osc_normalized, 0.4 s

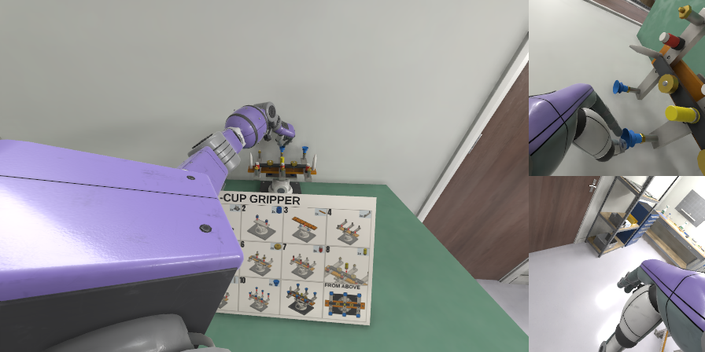R 380 -438 476, 0 0 -100, 98 -18 0, 96, tips 15 -12 123, 21 106 124, 4 106 125, -13 107 122. L 548 725 219, 18 56 -81, -96 27 -3, 0, tips 15 -37 123, 16 -58 125, 6 -44 74, -10 -40 66. Base. Head 63 32. Camera 126 80 518, 39 76 -52, 89 -45 0

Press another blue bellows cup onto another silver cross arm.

[0.000, 0.000, 0.000, 0.000, 0.000, 0.000, -1.00, 0.000, 0.000, 0.000, 0.000, 0.000, 0.000, 0.000, 0.000, 0.000, 0.000, 0.000, 0.000, -0.002, 0.004, -0.043, 0.000, 0.000, 0.000, 1.00, 0.008, -0.102, -0.033, 0.015, 0.098, -0.030, 0.001, 0.000, -0.032, 0.000, 0.000, -0.034, 0.000, 0.000, 0.000, 0.000, 0.000]
